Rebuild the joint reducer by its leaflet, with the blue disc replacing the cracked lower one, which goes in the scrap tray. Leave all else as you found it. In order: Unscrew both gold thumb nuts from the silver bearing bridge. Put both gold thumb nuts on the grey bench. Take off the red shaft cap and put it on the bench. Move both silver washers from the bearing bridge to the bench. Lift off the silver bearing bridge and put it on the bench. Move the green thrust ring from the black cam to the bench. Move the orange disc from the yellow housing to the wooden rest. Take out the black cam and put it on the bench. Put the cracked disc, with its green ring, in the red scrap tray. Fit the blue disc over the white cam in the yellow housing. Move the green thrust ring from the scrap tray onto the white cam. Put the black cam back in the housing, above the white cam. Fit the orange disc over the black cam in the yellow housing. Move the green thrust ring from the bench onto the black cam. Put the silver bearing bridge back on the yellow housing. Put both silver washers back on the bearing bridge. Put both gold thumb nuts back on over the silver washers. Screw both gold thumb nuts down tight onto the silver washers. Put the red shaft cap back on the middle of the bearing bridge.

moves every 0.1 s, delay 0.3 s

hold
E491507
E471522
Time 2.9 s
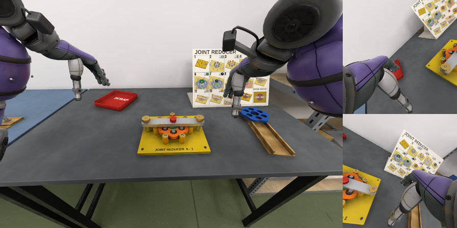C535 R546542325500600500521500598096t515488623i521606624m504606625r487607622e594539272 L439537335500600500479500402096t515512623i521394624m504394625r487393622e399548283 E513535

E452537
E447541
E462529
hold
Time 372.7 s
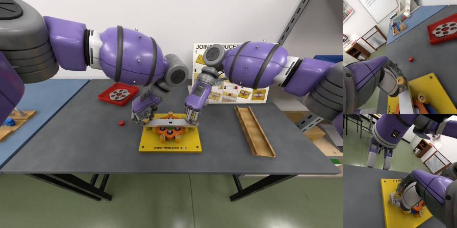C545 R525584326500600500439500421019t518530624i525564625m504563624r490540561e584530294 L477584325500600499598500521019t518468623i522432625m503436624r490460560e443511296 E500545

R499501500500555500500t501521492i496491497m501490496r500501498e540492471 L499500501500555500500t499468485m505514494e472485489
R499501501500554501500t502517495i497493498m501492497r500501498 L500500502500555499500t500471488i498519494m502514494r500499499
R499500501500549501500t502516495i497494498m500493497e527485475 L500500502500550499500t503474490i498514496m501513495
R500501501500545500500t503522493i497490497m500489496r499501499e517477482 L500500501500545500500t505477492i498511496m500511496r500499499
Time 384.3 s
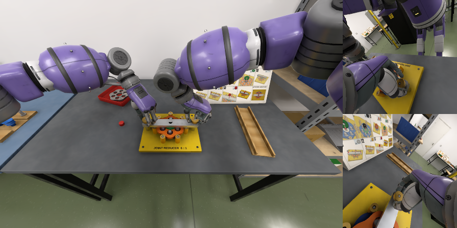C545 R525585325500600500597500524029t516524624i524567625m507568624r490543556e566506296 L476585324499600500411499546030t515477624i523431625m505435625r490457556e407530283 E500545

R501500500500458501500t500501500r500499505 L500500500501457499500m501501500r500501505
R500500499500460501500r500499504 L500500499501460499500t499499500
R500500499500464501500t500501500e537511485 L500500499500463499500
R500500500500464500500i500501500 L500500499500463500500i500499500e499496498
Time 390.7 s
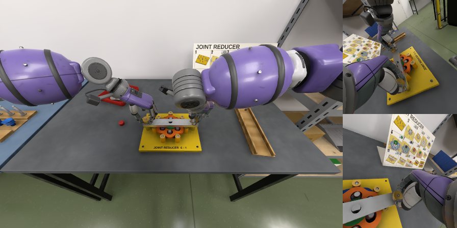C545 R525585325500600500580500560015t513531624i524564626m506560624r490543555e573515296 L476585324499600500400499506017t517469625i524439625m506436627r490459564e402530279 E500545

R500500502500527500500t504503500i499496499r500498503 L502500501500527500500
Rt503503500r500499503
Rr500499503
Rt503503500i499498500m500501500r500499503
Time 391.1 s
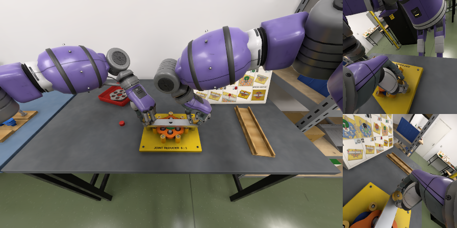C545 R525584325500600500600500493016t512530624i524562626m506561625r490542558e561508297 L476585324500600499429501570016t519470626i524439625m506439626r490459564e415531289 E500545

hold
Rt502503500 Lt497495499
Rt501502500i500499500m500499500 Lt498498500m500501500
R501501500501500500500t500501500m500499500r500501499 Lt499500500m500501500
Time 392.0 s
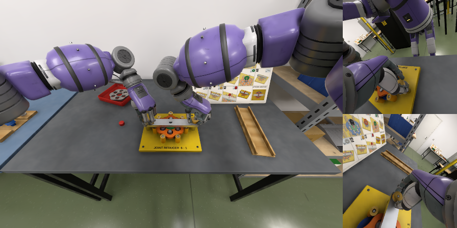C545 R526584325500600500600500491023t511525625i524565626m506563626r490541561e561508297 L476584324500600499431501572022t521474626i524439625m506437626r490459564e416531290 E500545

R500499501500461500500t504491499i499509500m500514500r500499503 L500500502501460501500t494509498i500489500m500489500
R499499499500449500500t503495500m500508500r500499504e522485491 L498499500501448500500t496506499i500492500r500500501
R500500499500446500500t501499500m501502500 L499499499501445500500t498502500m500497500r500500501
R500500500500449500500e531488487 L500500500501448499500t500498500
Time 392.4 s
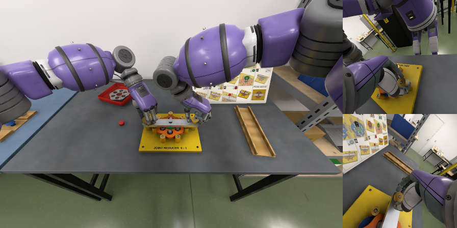C545 R525584326500600500600500510036t513520625i524572626m506571625r490541562e563506296 L477585326499600500418499558034t518479625i524430625m506430625r490459565e410531286 E500545

R501500500500453500500r500500501 L501501500501452499500e478482478
R500499499500462500500t500501500 L500499500500461499500
R500500499501480501500 L500499499500479499500
R500501500500494501500
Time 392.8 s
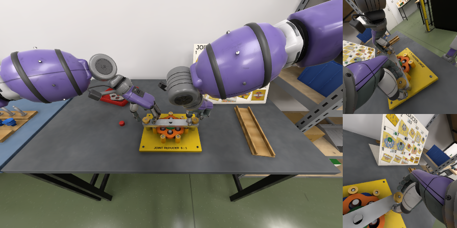C545 R525585327500600500565500576043t515517625i523576626m507576625r490540565e575501291 L476585326498600500401498485043t515483624i524425625m506424625r490459566e398526275 E500545

hold
hold
hold
hold
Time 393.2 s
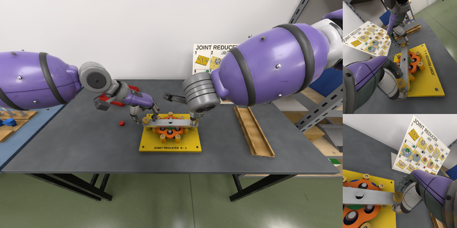C545 R525585326500600500542500591043t515518625i523576626m507576625r490540566e580502290 L476585326499600500409499459042t515482624i524425625m506424625r490459566e396524273 E500545

hold
R500501500t500505500i500495500m500495500 L500500500500499499500t500496500i500504500m500504500
R500501499t500511500i500489500m500490500 Lt500491500i500510500m500510500
Rt500509500 Lt500489500i500512500m500512500
Rt501516496i500492498m499493498r500500499 Lt500499500i500501500m500501500
Rt504534486i498485494m499485493r500500497 L500501500t501487497i499504499m500504498r500500499
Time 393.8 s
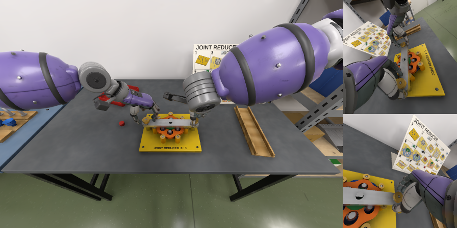C545 R525585326499600500543500590038t515520625i523573626m507573625r490540566e580502290 L477585326500600500409500459039t515480624i524427625m506426625r490459566e396524273 E500545

R500500500500503500500t507548473i497476490m499478488 L501501500501503500500t503468488i498513495m499512494r500500497
R500500501501519500500t508550470i496473489m499476488r500500497 L501500500500518500500t507451473i497524490m499523488e503516505
R500499502501535500500t509549469i496473488m498476488r500500497e472501511 L501499501500535500500t508450469i497523489m499522488r500500497
R500499502500545500500t510549470i497471488m498476488 L501499501500545500500t507449468i496526488m499524487r500500497e519521519
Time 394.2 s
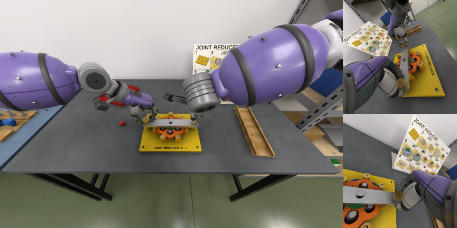C545 R525585326500600500543500590022t514529624i524566625m506565624r490540564e580502290 L476585326500600500409500459024t515474624i523435625m506434624r490459565e396525273 E500545

R500499502500550500500t508547472i503471488m500479490r500500497 L502499500500550500500t505450469
R500499502500539500500t508544476i501474490m499481491r500501497 L503499499499539499500t502452471m499523488r500500497
R500500502500519499500t510538482i498481493m500486494 L503499499499520499500t501455475i494524490m499521490
Rt512531488i499485495m500489496r500501497 L502499498500506500500t499460480i494519493m498517493r500499497
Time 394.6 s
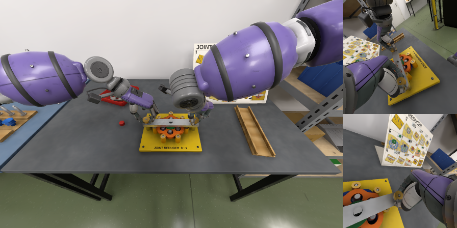C545 R525585326499600500582500557019t513530624i523566625m505562623r490540561e568504295 L476585326499600501400499509019t520470623i525436624m506436623r490459561e403533280 E500545

Rt512523492i496490497m501493498 Lt497465485i495515495m497514495r500499497
Rt512516496i497493498m501496499r500501498 Lt496471489i496513496m497511496
Rt512512497i498494498m500497499 Lt496475491i497511496m500509496r500499498
Rt511511497i498494498m500498499r500502499 Lt496478493i498509497m500507497
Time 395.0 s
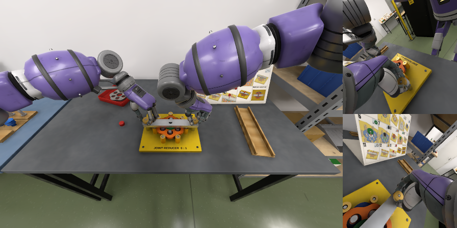C545 R525585326501600500594499534019t509530623i525565625m506563624r490542557e565506296 L476585326500600500406500535020t519472624i525436625m506437624r490458557e407534283 E500545

Rt511515496i498492498m500496499 Lt495479493i498508497r500499499
Rt510524492i497487496m500492497 Lt497472490i498511496m500510496
R501500501500510501500t507535485i497481494m500486494r500499501 L501500500500510500500t497469488i498513496m500511496
R501500501500524501500t507540481i497479492m500484492 L501500500500524500500t498466485i498515495m500513494e518499513
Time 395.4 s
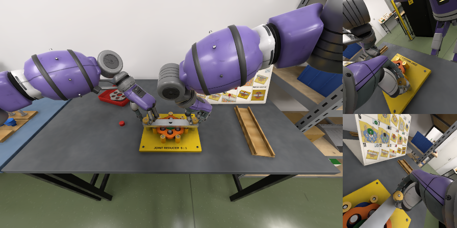C545 R525585326500600500594499534022t515528624i524566625m506564624r490543555e565506296 L476585326500600500406500535021t518473624i524436625m506437624r490457555e407534283 E500545

R501500501500524500500t507540481i497478492m499483493 L501500500500524500500t498464484i497517494m500514493
R501500501500512500500i496480492m499484493r500501500 L501500500500513500500t497465485i497517494
R501500500500504500500t509537483i496482493m499485494 Lt495466485m499514494
R501500500t510534486i497484494m500487495
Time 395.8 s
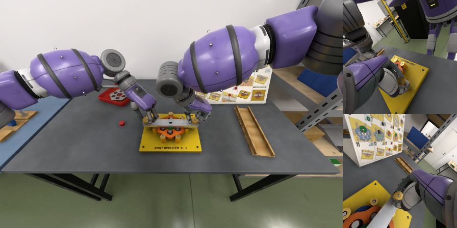C545 R525585326500600500599500514020t514529624i524564625m507564624r490543556e562508297 L476585326500600500415500553021t519472624i524436625m506437624r490457555e411534287 E500545

Rt509530488i498486495m500489495 Lt493467485i498516494m499513494
Rt509527490i498487496m500490496
Rt508525491i497488496m500491497 Lt493468486
Rt508523492m500492497
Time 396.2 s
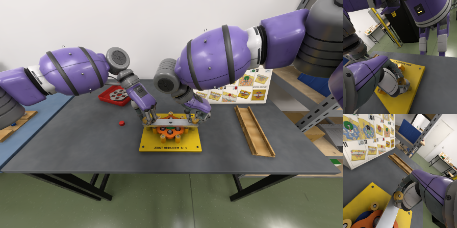C545 R525585326500600500600500508021t514529624i524565625m506564624r490544556e562508297 L476585325500600500419500558020t519471624i523436625m505436624r490457555e412534287 E500545

Ri497488496
Lt492467485m501514494
Rt508524492m500491497 Lt495468487
Rt504512497i499494498m500496498 Lt495484495i500508498m500507498
Rt499500500i500501500m500501500 Lt500500499i500499500m499500500
Rt500499500 Lt500501500m499499500
Rt501499500i500502500m500502500 Lt499501500i499498500m499498500
Rt501499500i500502500m500502500 Lt498501500i500498500m500498500
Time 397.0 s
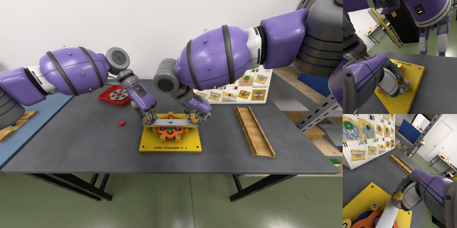C545 R525585326500600500600500508022t514528624i524565625m506564624r490544556e562508297 L476585326500600500419500558021t520472624i523435625m506436624r490457555e412534287 E500545

Rt501498499i500503500m500504500 Lt499502500i500497500m500497500
Rt501491499i500509500m500509500r500498504 Lt497508500i500492500m500491500r500502504
Ri500507500m500508501r500499505 Lt495509500i501493500m501492500r500503506
Rt501495500r500499505 Lt496506500r500503507
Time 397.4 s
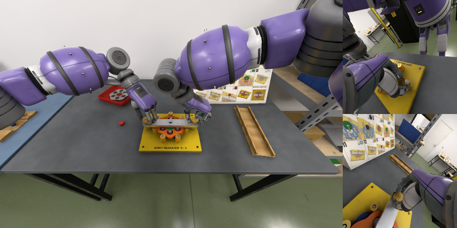C545 R525585326500600500600500508027t514525625i524567625m506567624r490544556e562508297 L476585326500600500419500558027t520475624i523433625m505434624r490457555e412534287 E500545

Rr500499505 Lt498501500m501498500r500501506
Rm501500500r500499504 Lm500499500r500500505
Rr500498504 Lm500499500
Lt499499500m500499500
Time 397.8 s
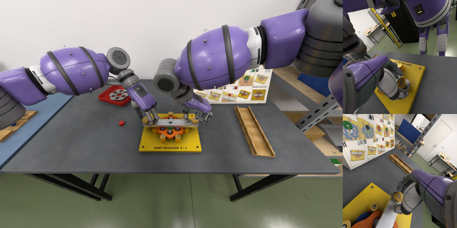C545 R525585326500600500600500508043t515517624i524575625m506575625r490542561e562508297 L476585326500600501419500558043t516483624i524425625m506426624r490460562e412534287 E500545

Lm500500501
R500500500500486500500e504493497 L500500500500486500500
R500500500500464500500 L500500500500464500500
R500499499501451500500 L499499500500450500500e464493472
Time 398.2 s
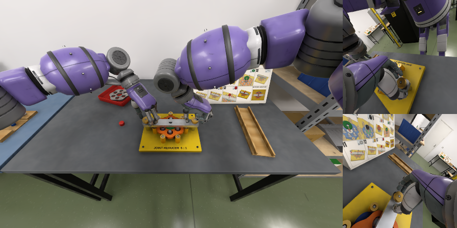C545 R525585326500600500600500508042t515518624i524575625m507575625r490540566e562508297 L476585326500600501419500558042t515482624i524425625m506425625r490460566e412534287 E500545

R500499499501448500500 L500499499500447500500
R500500500500451500500e533491486 L501500499500450499500
R500500500500456500500 L501500500500456499500e481487481
R500500500500458500500e540506485 L500499500501458499500
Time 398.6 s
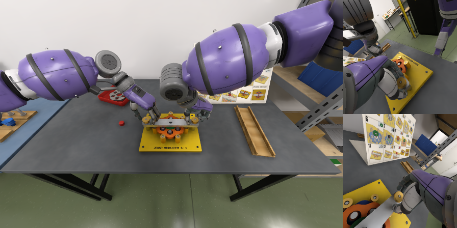C545 R525585326500600501581500558042t515518624i524575625m507575625r490540566e572503294 L476585326499600500400499508041t515482624i524425625m506425625r490460566e400531278 E500545

R500500500500461500500 L500500499501460500500e493495492
R501501500500460500500e541514482 L501501499500460499500e497511497
R501500500500459501500e542519479 L501500500500459499500e502522503
R501500500499454501500 L500499501500453500500
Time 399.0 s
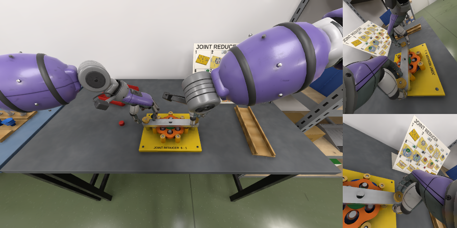C545 R525585326500600500528500596042t515518624i524575625m507575625r490540566e587504287 L476585326499600500416499445041t515482624i524425625m506425625r490460566e395527272 E500545

R501500501500455501500 L500500501501454500500
R501499502501473501500 L500499501501471500500
R500500501
hold
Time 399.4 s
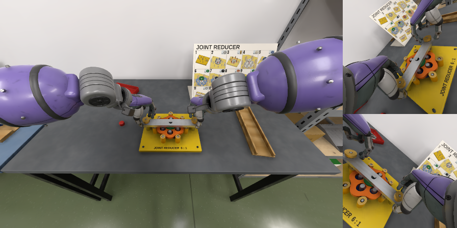C545 R525585326501600500465500593042t515518624i524575625m507575625r490540566e602509279 L476585326500600500466500406041t515482624i524425625m506425625r490460566e398533276 E500545

hold
hold
R501500500500500500500
hold
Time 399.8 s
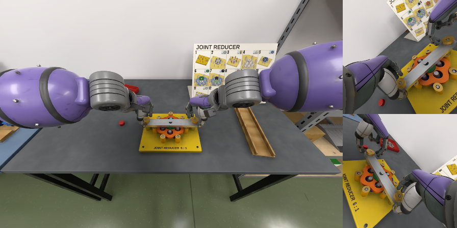C545 R525585326500600501451499587042t515518624i524575625m507575625r490540566e603510278 L476585326500600500482500402041t515482624i524425625m506425625r490460566e400534277 E500545

hold
R500500501t500503500i500497500m500496500 Lt500497501i500503501m500504500
R500500501499500500500t500509500i500491500m500490500 L500501500t500491501i500509501m500510500
Rt500511500i500488500m500489500 Lt500488500i500512500m500511500
Rt500510501i500495500m500495500 Lt501492499i500505499m500504499
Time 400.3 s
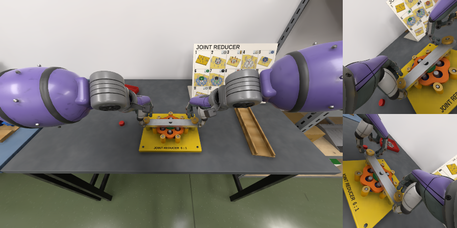C545 R525585326500600501451499587042t515518624i524575625m507575625r490540566e603510278 L476585326500600500482500402041t515481624i524425625m506425625r490460566e400534277 E500545

Rt500502501i500496500m500496500 Lt502475491i498512496m500511495r500499498
R500500500500503500500t502518495i498490497m499490496r500501499e501506501 L500500500500503500500t505460482i497518493m499518491r500500497
R500501500500520500500t505538482i497479492m499480490r500500497e495509508 L500500501500520500500t506453474i497523490m499523488
R500501500500538500500t507545475i496476490m498476487 L500500502500538500500t507452471i497525489m499525487r500500497
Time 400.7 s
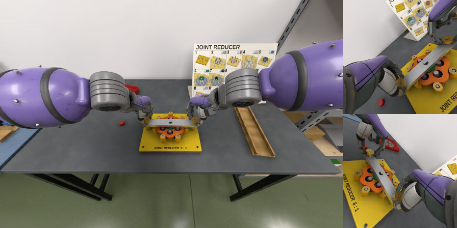C545 R525585326500600500451500587025t515526625i524567626m507566626r490540566e603509278 L476585326500600500481500402023t515473624i524435625m506434625r490460565e400534277 E500545

R498500500500545500500t507539480i496479491m499480489r500500497 L500499501500546499500t505454473i497523490m499523489r500500497
R498500501500545500500t510534484i496482493m496481491r500500497e465496525 L501499500500546499500t500458477i495520492m499519491
R498499500500545500500t514527488i497486495m494486494r500500497 L502499501501546499500t496467484i494514495m500514494r500500497
R498498499500544499500t517522491i498489496m497489495r500500497 L500499501500543499500t492473488i497510496m498511495
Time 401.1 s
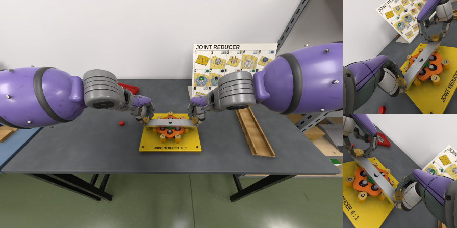C545 R526585326500600500485500599019t509529623i525564625m511564625r490540563e597512284 L476585326499600499448499415018t521470624i527437624m505437624r490460562e395533272 E500545

R495498500500545500500t518515495i497491497m501497499r500501497e459496520 L499499501500544499500t488480493i500508498m499508497r500499497
R494498502500546500500t510507499i498493498m501501501e457494517 L498499503500547500500t486485494i500505498m499507497
R493498503500549500500t510502501i499494499m501503502r500501498e458502516 L498499504500550500500t483489496i500502500m500506498r500499498
R493499504500549500500t509502501i500493499m500499501r500501498e462504513 L498499506500550499500t493490497i499504500m500507498r500499499
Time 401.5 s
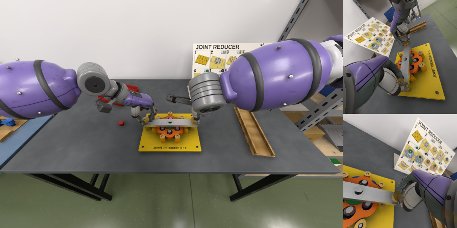C545 R526585326500600500557500582007t506537620i524564625m505555621r490540559e581511293 L476585325499600500404499472012t526465622i523440623m506437624r490459558e396534274 E500545

R494500504500538500500t510501501i500493499m500498501e471496507 L499499507500538499500t492493498i500503500r500499499
R495500504500520500500t511500502i499494499m500498501r500501499e482495503 L499499507500520499500t491495499m500508498r500498499
Rt512497502i499495499 Lt488499500i500502499m500506498
R496500504500501500500t513497502i498496499m500499500r500500501 Lt487503502i500501500m500504499
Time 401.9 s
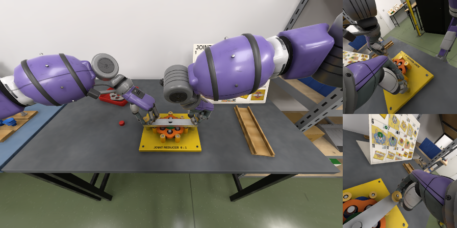C545 R526585326500600500594500535008t503538620i524563625m506558623r490542557e567511298 L476585325500600500406500534004t528458621i523441624m506438624r490458556e407537284 E500545

Rt510499501i499495499r500500503 L499499506t487506502i500499500m500503499
Ri499495499m500498499r500499504 Lt486508503r500501501
Rt508501501i499496499 Lt486509503i500498501m500502500r500501502
Rm500498499r500499503 Lt486509503r500502504
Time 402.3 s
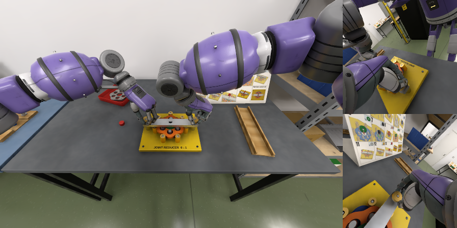C545 R526584326501600500597499526017t505531623i525564626m506560625r490542557e566510298 L476585325501600499410501543002t529457620i524441624m506438625r490457556e408537285 E500545

Lm500502499r500501504
Rt502502500i500498500m500499500r500500501 Lt488504501i500499500m500502499r500501503
Rt499501500i501500500m500499500r500500499 Lt490510501i500493500m500496499r500501504
Rt499500500i500501500m500501500 Lt489516501i500487500m500490499r500501505
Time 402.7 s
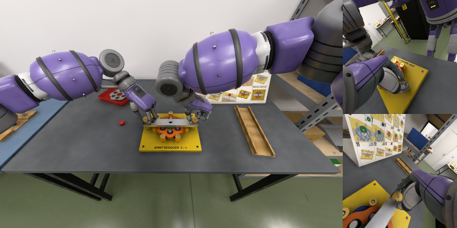C545 R525584326501600500597499525021t511527624i525565626m506562626r490541561e566510298 L476585325500600499410501543013t528465623i524438625m506436626r490458558e408537284 E500545

Rt500499500i500502500m500501500 Lt490514500i500487500m500489499r500501505
R499501502t501498500i500502500m500502500 Lt494509500i500491500m500491500
Rt501497500i500503500m500502500 Lt497504500
Rt503492499i499508499m500510499r500500502 Lt499501500
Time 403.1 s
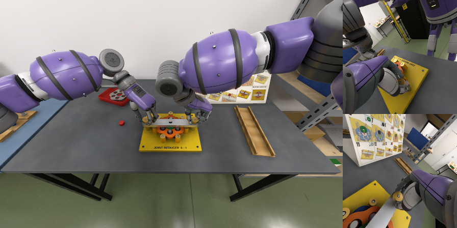C545 R525584326501600500597500525024t509526624i525566627m506564626r490541560e566510297 L476585326500600500410500543037t517479624i524427625m506427625r490460565e408537284 E500545

Rt503490500i499510499m501515498r500499504
Rt504494500m501512499r500499504
Ri500503500m500505500r500500503
Rm500499501r500500502
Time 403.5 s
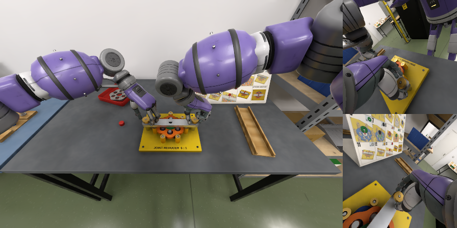C545 R525585326500600500597500525035t511521624i525572626m506570626r490541561e566510297 L476585326500600500410500543045t515483624i524423625m506423625r490460566e408537284 E500545

Rm500498500
hold
hold
hold
hold
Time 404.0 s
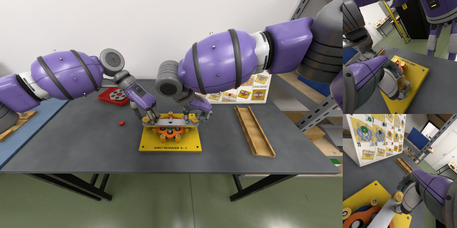C545 R525585326500600500597500525045t514517624i524577626m506577625r490540566e566510297 L476585325500600500410500543045t515483624i524423625m506423625r490460566e408537284 E500545

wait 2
R500499500
L500499500
R500497500 L500497500
R500495500 L500494500
R500492500 L500492500
R500488500e499489497 L500489500
R500485500e497482495 L500486500
